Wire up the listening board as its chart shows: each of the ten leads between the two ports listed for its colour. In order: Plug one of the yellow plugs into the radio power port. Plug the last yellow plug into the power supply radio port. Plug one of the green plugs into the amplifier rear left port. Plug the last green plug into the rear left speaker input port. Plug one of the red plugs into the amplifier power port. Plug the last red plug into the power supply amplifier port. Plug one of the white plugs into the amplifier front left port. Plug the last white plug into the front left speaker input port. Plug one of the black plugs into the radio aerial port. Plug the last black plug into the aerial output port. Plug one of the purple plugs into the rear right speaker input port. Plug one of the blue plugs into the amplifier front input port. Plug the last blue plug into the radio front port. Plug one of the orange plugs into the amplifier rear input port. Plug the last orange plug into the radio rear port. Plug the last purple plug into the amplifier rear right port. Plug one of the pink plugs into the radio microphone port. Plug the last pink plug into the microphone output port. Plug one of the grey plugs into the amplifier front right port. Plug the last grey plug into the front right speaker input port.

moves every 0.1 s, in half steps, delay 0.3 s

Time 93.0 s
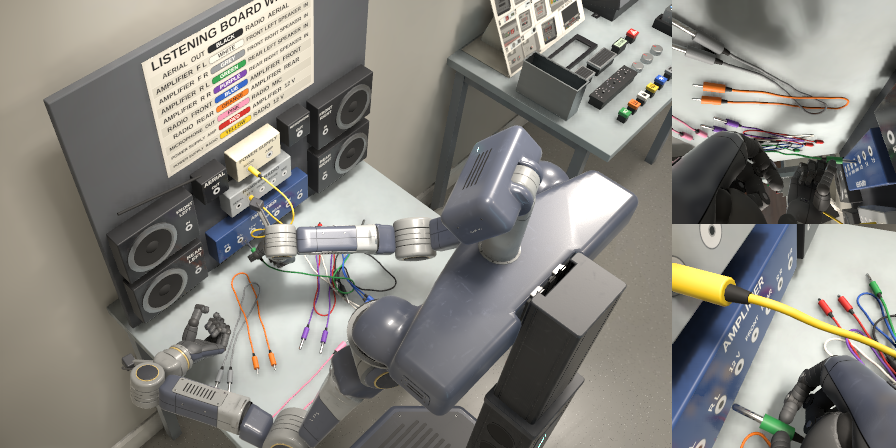C553 R460876505437578507559542569002t518534607i519556609m506545562r490543556l478542551e551839493 L442857457528473592454412488012t517472606i517433608m506457574r490460566l479460559e489849381

R502498500498500500500
R502500498491498493500
R502502498484498484500
R502504498481498480500
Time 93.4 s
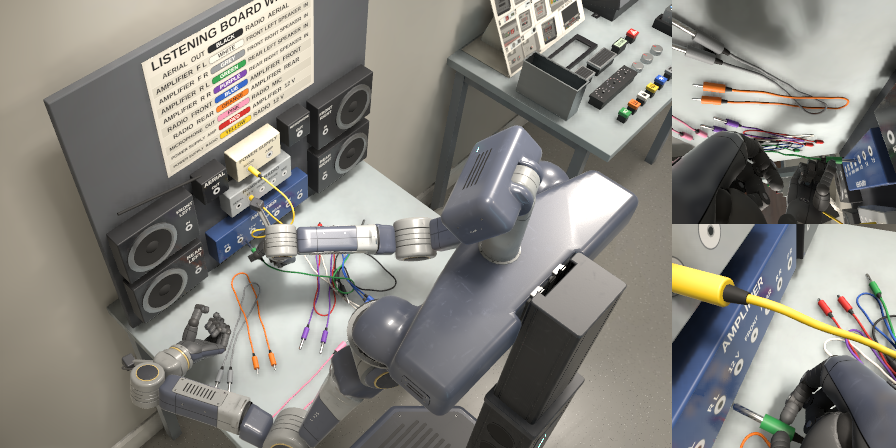C553 R461876505437578507559542569002t518534607i518556609m506545562r490543556l478542551e551839493 L442857457528473592454412488012t517472606i517433608m506457574r490460566l479460559e489849381

R502504498484498482500
R502500498491498489500
hold
hold
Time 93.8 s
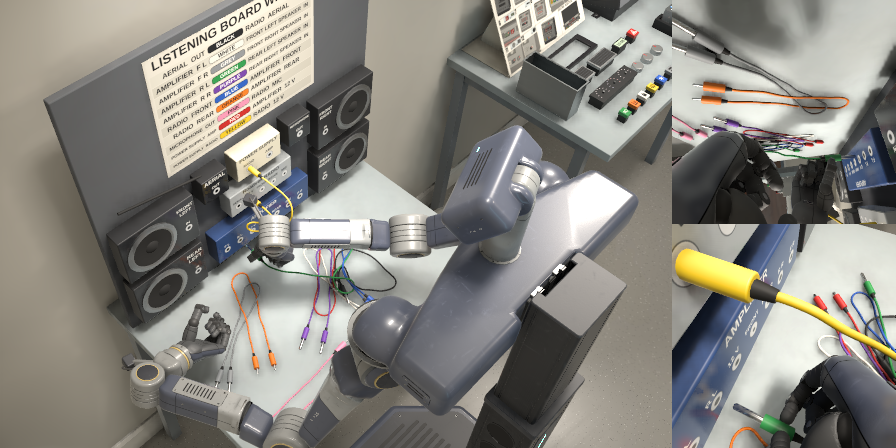C553 R461877504445584498563542566002t518534607i518556609m506545562r490543556l478542551e547835492 L442857457528473592454412488012t517472606i517433608m506457574r490460566l479460559e489849381

hold
hold
hold
R502500502
